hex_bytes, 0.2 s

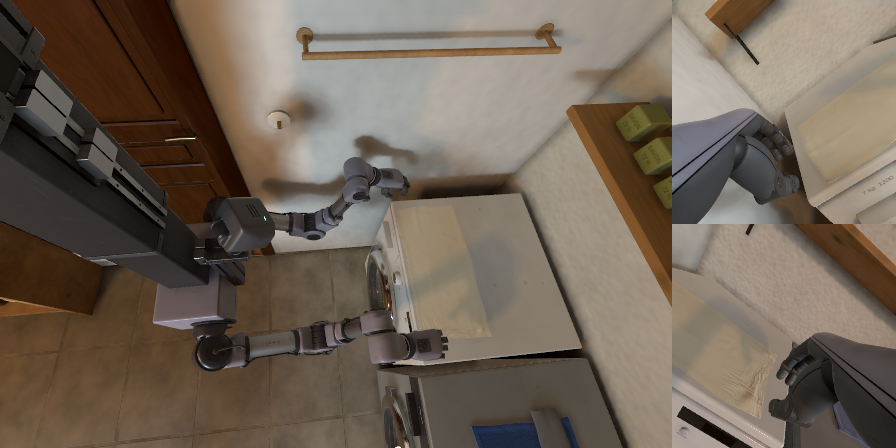R 318 955 62, 34 94 4, 93 -34 10, 28, tips 15 25 124, 22 68 125, 5 69 125, -13 69 122, -33 69 110. L 265 955 561, 34 94 4, -93 35 -10, 28, tips 15 -25 124, 22 -68 125, 5 -68 125, -13 -69 122, -33 -69 109. Base. Camera 1896, 4 91 42, 100 -4 0

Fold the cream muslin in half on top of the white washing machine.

7FF7E28647298027FFB017FF7F480080580C80080080C8007FB80C80180581980084D81F85E8D77FE801AF87FF8108008047EE8008007EC8017FC7E78018057EE800800800800
